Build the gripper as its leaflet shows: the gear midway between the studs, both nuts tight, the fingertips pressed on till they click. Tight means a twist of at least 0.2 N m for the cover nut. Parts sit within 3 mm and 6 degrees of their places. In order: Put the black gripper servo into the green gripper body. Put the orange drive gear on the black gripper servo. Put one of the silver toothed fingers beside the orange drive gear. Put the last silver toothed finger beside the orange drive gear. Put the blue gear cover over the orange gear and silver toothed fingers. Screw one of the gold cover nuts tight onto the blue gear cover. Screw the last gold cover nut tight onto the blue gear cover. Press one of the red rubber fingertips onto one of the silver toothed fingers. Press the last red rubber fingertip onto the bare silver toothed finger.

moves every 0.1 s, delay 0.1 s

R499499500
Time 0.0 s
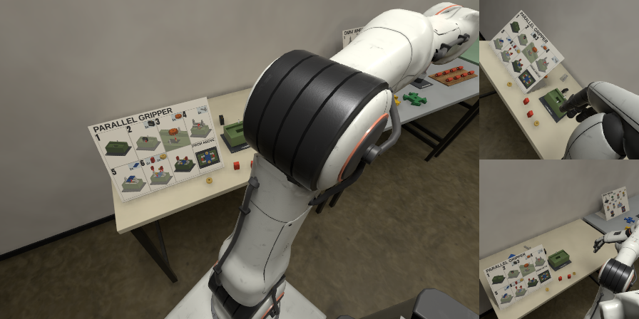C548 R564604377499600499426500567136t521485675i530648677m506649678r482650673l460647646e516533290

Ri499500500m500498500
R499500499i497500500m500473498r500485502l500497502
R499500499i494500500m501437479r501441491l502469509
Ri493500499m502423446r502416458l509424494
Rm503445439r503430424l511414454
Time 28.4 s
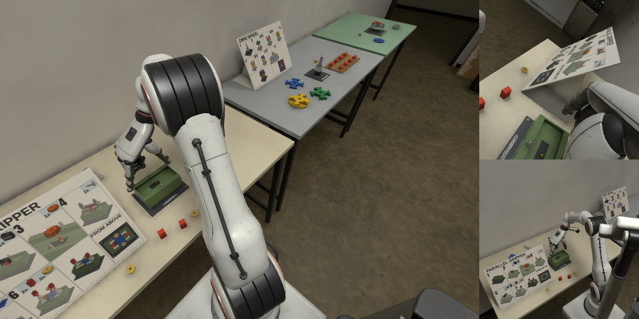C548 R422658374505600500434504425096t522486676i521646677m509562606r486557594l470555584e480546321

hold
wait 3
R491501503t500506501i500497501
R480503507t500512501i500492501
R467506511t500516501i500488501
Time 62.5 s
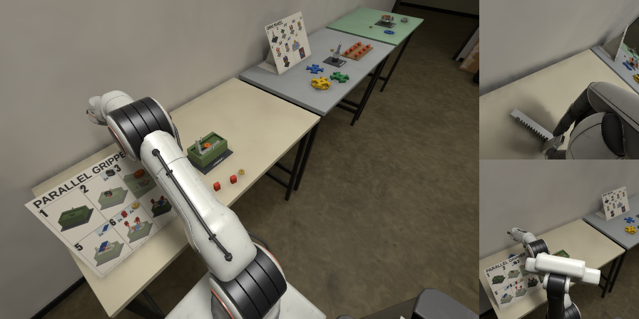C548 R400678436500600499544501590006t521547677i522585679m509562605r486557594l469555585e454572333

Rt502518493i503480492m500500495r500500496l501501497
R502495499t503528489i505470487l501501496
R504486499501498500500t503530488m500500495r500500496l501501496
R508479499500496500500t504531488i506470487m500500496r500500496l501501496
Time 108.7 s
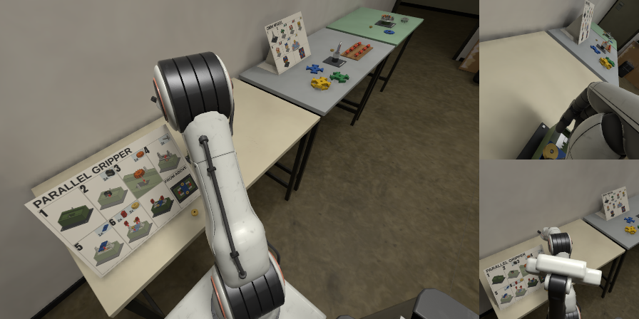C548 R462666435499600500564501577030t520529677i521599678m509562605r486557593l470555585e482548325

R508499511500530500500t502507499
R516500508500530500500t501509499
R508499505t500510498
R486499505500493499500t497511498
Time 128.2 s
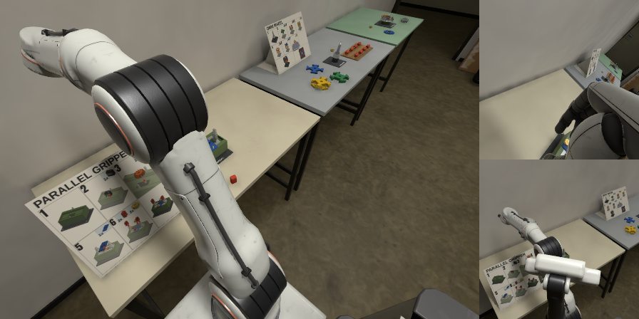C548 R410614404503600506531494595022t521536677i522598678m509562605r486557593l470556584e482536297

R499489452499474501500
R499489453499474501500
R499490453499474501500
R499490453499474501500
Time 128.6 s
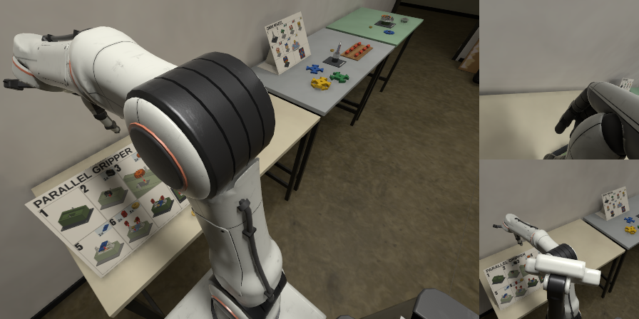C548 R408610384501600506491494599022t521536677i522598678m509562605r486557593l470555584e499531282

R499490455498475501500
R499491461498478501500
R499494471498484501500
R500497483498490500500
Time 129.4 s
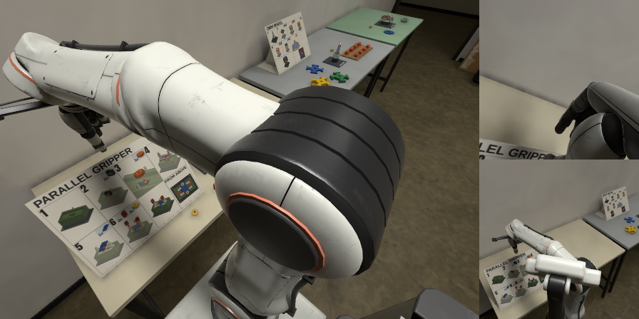C548 R407605363499600505452495588022t521536677i522597678m509562605r486557593l470555584e512531273

hold
hold
R501500501
hold
hold
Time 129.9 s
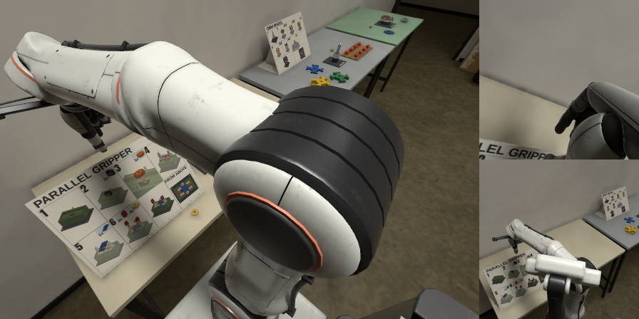C548 R407606363498600504452496588022t521536677i522597678m509562605r486557593l470555584e511531273

hold
B499498500
B498493500
B495484500
B492475500
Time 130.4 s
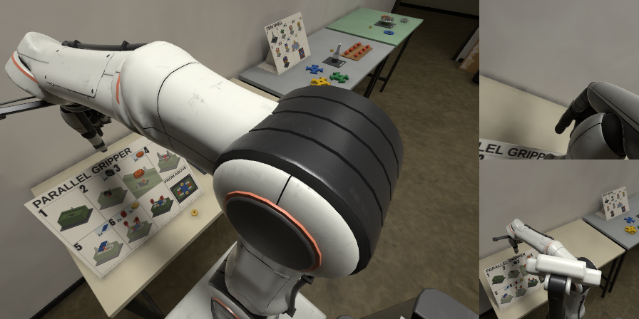C548 R407606363499600504453496588022t521536677i522597678m509562605r486557593l470555584e513531274

B489468500
R502499501500500501500 B487461500
B485454500
B483448500
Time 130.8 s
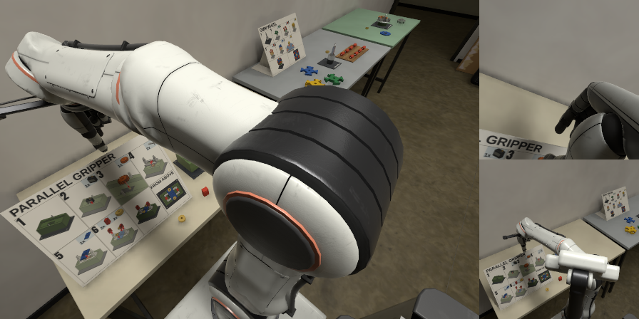C548 R407606363498600504453495588022t521536677i522597678m509562605r486557593l470555584e514531274

B481443500
B479439501
B478436501
B478434500
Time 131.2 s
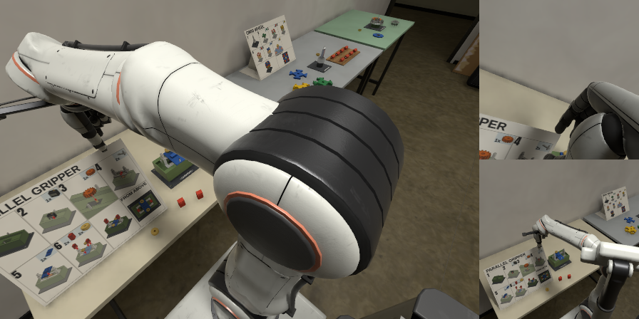C548 R407606363498600504453495588022t521536677i522597678m509562605r486557593l470555584e515531275

B478434500
B478433500
B478435500
B479437500
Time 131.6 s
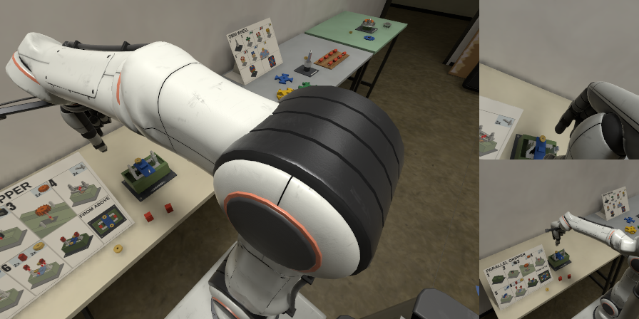C548 R407606363498600504453495588022t521536677i522597678m509562605r486557593l470555584e514531274

B480440500
B482444500
B483450500
B485455500
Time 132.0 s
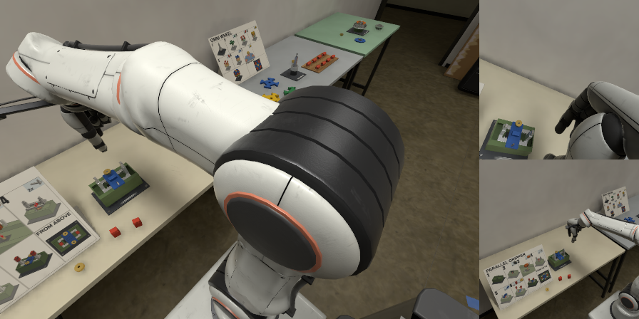C548 R407606363498600504453495588022t521536677i522597678m509562605r486557593l470555584e513531274

B487462500
B490469501
B493477501
B495486500
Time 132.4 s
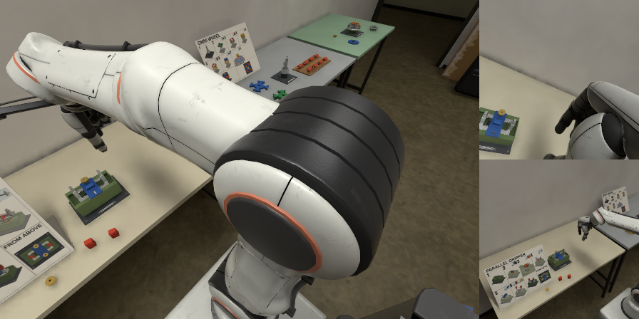C548 R407606363498600504453495588022t521536677i522597678m509562605r486557593l470555584e512531273

B498494499
hold
hold
hold
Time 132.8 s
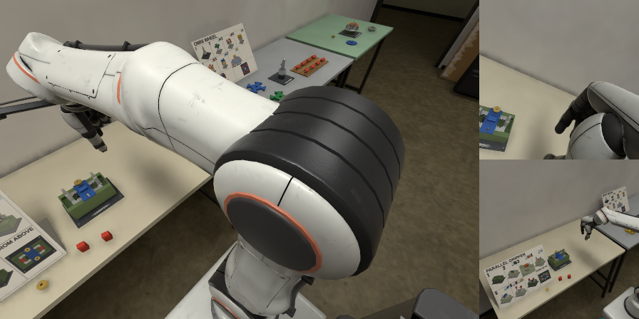C548 R407606363498600504453495588022t521536677i522597678m509562605r486557593l470555584e511531273

hold
R497505494500494500500
R491511487500488500500
R486518480500481500500
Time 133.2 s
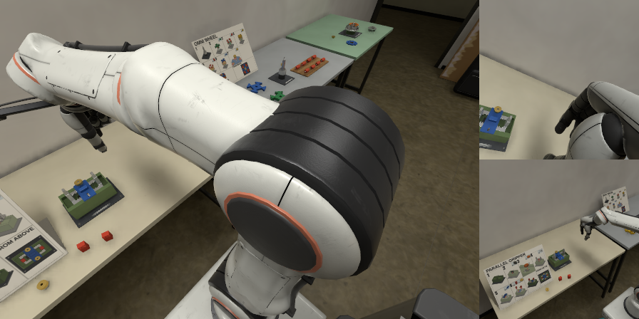C548 R406607361498600504447496585022t521536677i522597678m509562605r486557593l470555584e512531272

R482523475500475500500
R480526473500472501500
R479526472499472501500
R479526472499473501500
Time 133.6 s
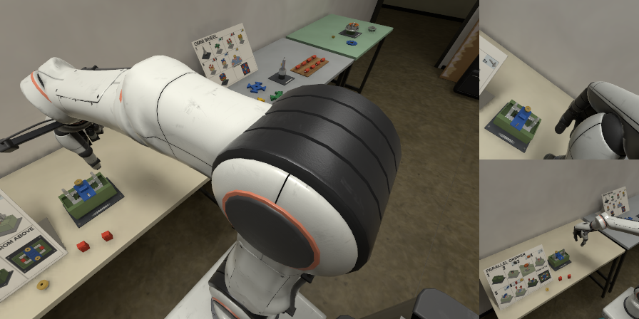C548 R397617351498600504420496560022t521536677i522597678m509562605r486557593l470555584e510531274

R479526472499473501500
R480525473498473501500
R479525473498473502500
R478525472498472502500
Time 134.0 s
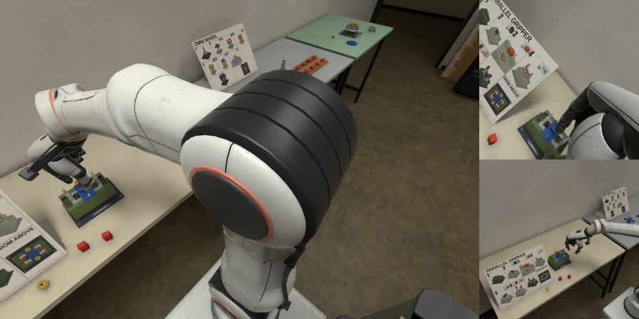C548 R389627340498600502404498528022t521536677i522597678m509562605r486557593l470555584e504531278

R478526471499471501500
R478528470499471501500
R477529469498470501500
R477528470498470501500
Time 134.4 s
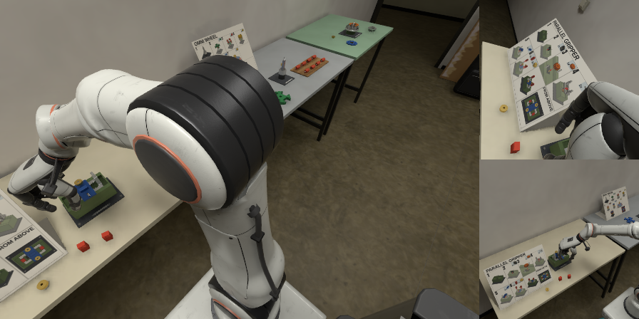C548 R379641326498600501402498480022t521536677i522597678m509562605r486557593l470555584e488533288

R478527470498471501500
R478527469498471501500
R477528469499470501500
R477528469499470501500
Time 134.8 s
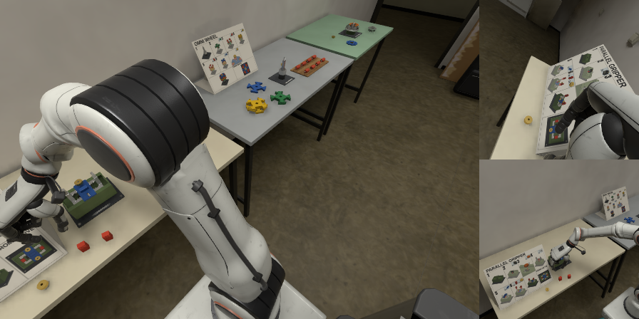C548 R369653313498600499420498440022t521536677i522597678m509562605r486557593l470555584e470540296

R478528469499470500500
R479529470499472500500
R480530473499475500500
R486529479499480501500
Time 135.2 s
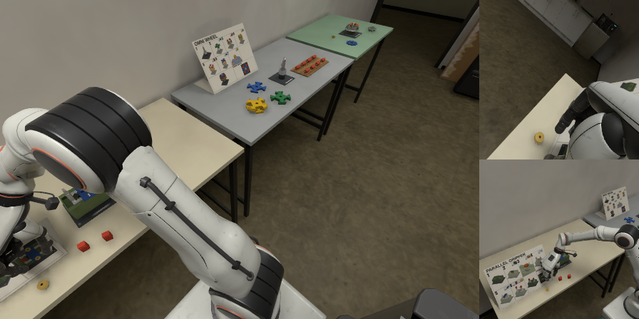C548 R359665300500600498453498412022t521536677i522597678m509562605r486557593l470555584e451552299

R493526489499489501500
R498517496499496501500
R500507499
hold
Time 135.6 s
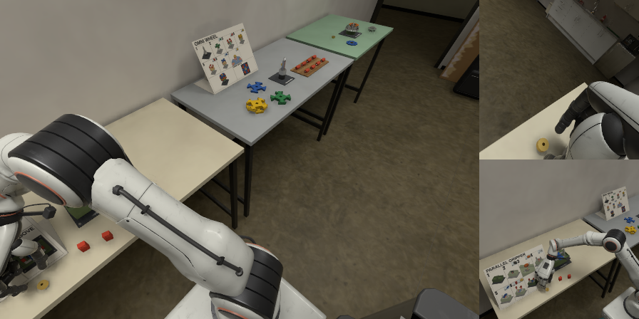C548 R355675296500600497467497406022t521536677i522597678m509562605r486557593l470555584e445558300

hold
hold
hold
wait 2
R501498500
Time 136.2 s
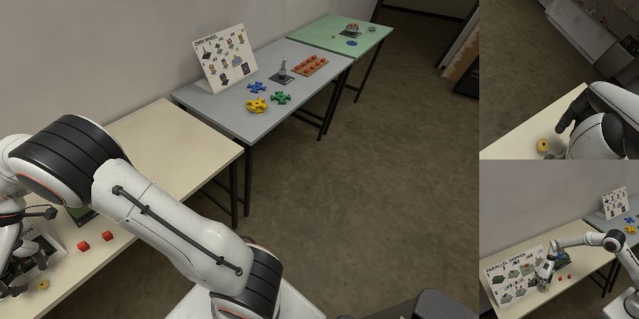C548 R355675296499600497466497406022t521536677i522597678m509562605r486557593l470555584e445557300

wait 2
R502499500
R502500500
R503505497
R505511494
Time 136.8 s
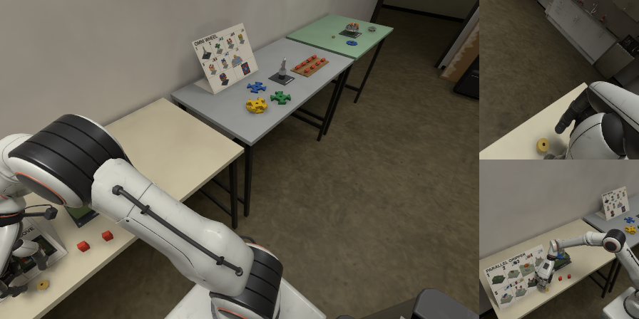C548 R356675296499600497466497406022t521536677i522597678m509562605r486557593l470555584e445558300

R505516494
R503517497
R502516499
R501512499
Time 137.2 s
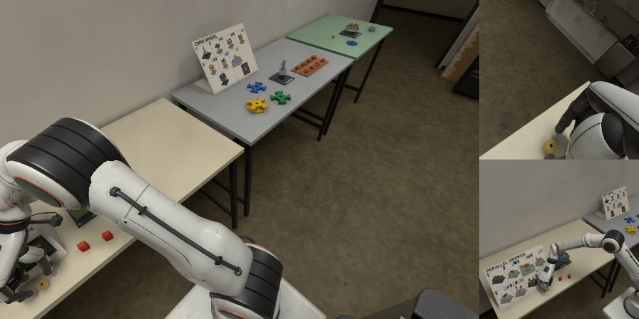C548 R357682294500600497466497406022t521536677i522597678m509562605r486557593l470555584e443560300

R501505499
R501500500
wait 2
Rt500505500i500493500
Rt500511500i501488500
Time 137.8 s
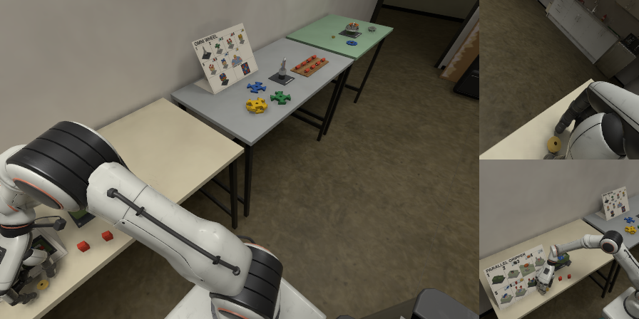C548 R357685294500600497466497406022t522536676i522597678m509562605r486557593l470555584e442560300

Rt500512500i501487500
Rt500510500i500493500
R502499500t500500499i500497499
Rt500504498i501493497m500500499r500500499l500500499
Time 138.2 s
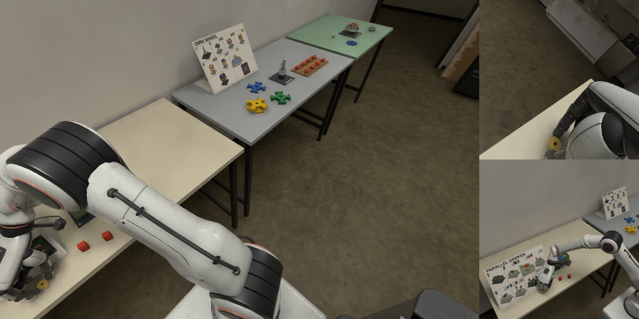C548 R357684294499600497466497406010t521543677i522587679m509562605r486557593l470555584e442560300

Rt501509497i502488496m500499495r500500496l501500496
Rt501513496i502488496l501501496
Rt501511497i501491497m500500495r500500496l501501496
Rt501507499i500495499m500500495r500500496l501501496
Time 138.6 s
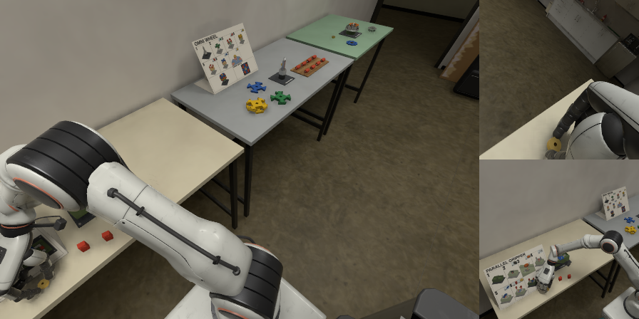C548 R357685294499600497466497406009t521543676i523585678m509561601r486557590l470556581e442560300

Rt500505499i500496499r500500496
Rt501505499m500500496r500501496l500501497
Rm500500496r499501497l500501497
R501494501m500501497r499501497
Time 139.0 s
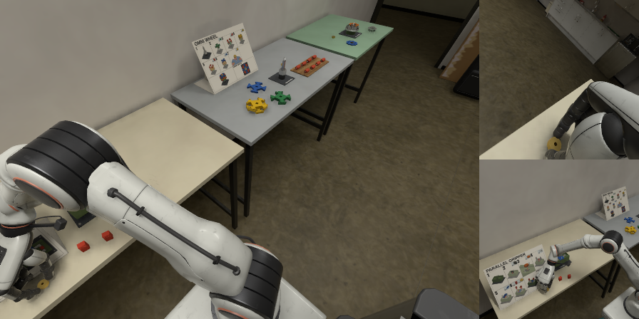C548 R357685294499600497466497406010t521543676i522586678m509562596r486558585l470557576e442560300

R502486502
R502480505t500505499m500501499r500502499
R503479510500499500500
R504477516t500506498i501494498
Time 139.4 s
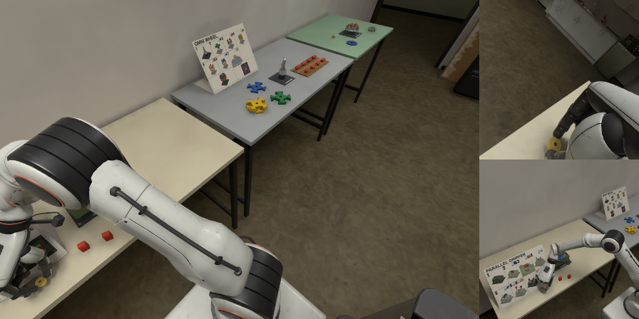C548 R357679295499600497467497406010t522543676i522586678m509563593r486559583l470558575e445558300

R506474522r500501499
R508469530499499499500t500508498i501493498m500500498r499501498l500501499
R509463538499498499500t500509498i501492498m500500497
R510459543500498499500t500510498i501491498r499501498l500501498
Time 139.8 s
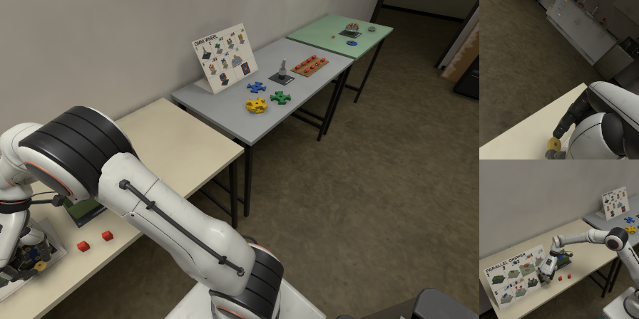C548 R359667306499600496468496405010t521543676i522586678m510563592r486560582l469558574e450555304

R511459544501498499500t501511498i502489497m500501498r500501498
R512465548500498499500t501512497i502488496
R512476554500498499500
R513492558500498499500
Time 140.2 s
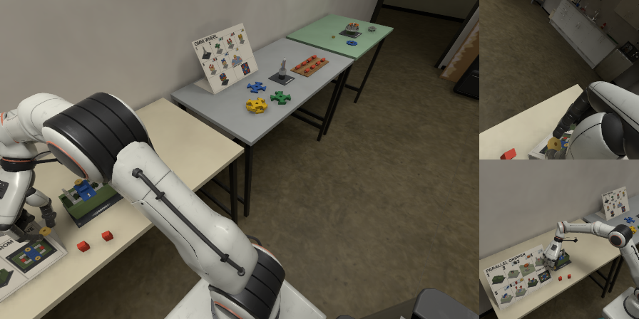C548 R364651326498600496471496404010t521544676i523585678m510564589r486561580l469559572e453555311

R513507558500498498500
R513515556501498498500
R512518553501498499500
R510518541501498500500
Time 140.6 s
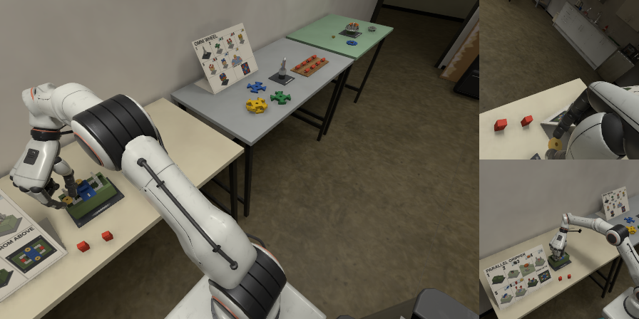C548 R369654350499600496474496404009t521544676i523585678m510564589r486561580l469559572e450566324

R507518526
R503513512501499499500
R502506504
Rt502507498i501493498
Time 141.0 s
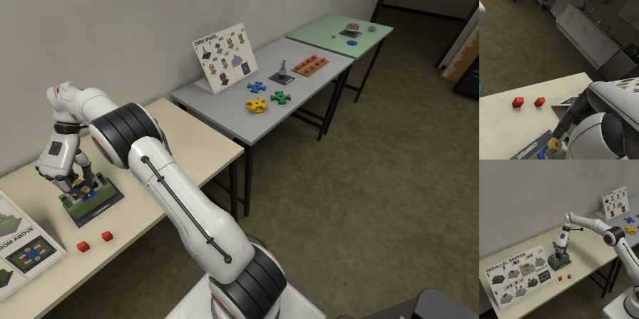C548 R371660360500600496476496403009t521544676i523585678m510564589r486561580l469559572e449573328

Rt501504499i500496499
Rm500499501r500500501l500500501
Rm500499502l501499502
Rr500499502
